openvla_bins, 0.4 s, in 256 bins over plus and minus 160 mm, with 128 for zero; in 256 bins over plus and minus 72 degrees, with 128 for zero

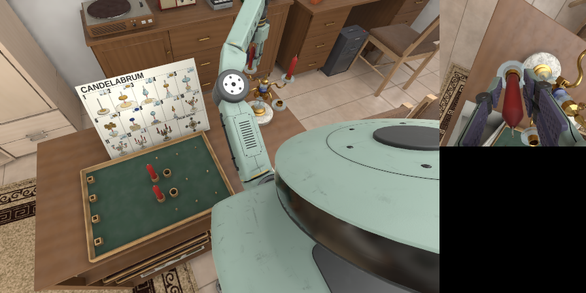R 132 -358 897, 0 58 82, 78 51 -36, 32. Base. Camera 763, 2 -55 -83

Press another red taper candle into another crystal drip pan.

106 138 96 128 128 128 68 128 128 128
